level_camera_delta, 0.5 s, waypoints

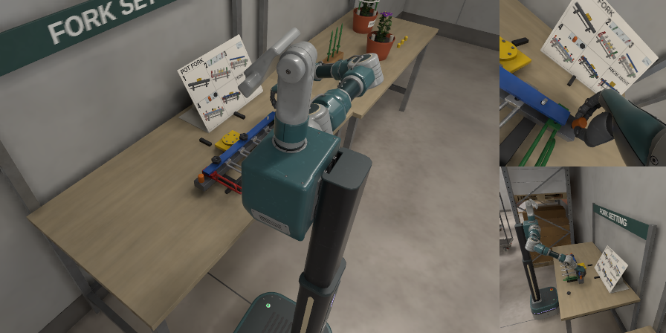R 127 969 1368, 0 100 0, -80 0 60, 13, tips 15 31 124, 23 57 125, 6 60 125, -10 43 56, -22 42 51. Base. Camera 1074, 0 70 71, 100 0 0

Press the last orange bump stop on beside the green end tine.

R501505500500501499488t501519494i499492497m499489495r500500500l501500500 B500500500
